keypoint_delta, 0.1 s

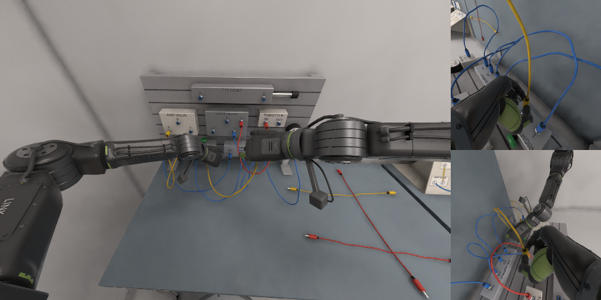R 88 299 330, 3 71 71, -100 0 5, 3, tips 18 34 106, 19 58 108, 7 45 64, -10 43 57, -22 42 51. L -75 462 482, -26 62 74, -91 -42 3, 3, tips 17 -33 106, 18 -58 108, 6 -45 64, -10 -43 56, -22 -42 51. Base. Head 0 40. Camera 1444, 0 65 76, 100 0 0

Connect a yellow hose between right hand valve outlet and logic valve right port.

R499500500496500501505500500t501503498i501495497m500500500r500500500l500500500 L499500500503502500495498500t500498499i501506497m500500500r500500500l500500500
